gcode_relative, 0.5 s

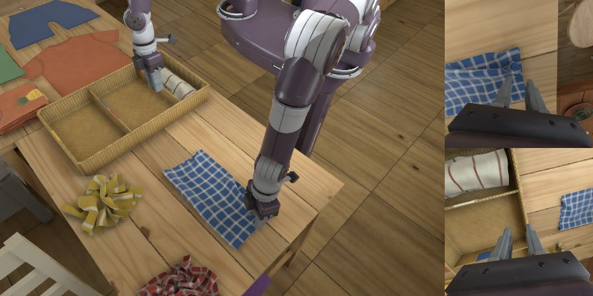R 373 -250 170, 4 14 -99, 4 99 14, 30. L 434 270 56, 12 2 -99, 42 91 7, 30. Base. Camera 743 462 831, -42 -44 -79, -72 69 -1

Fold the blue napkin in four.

T1 G91 G1 X-2.6 Y-37.7 Z9.6 A-5.5 B1.9 C1.7 S30.4
T2 G91 G1 X14.2 Y-0.5 Z-13.8 A-1.7 B4.9 C17.4 S29.5
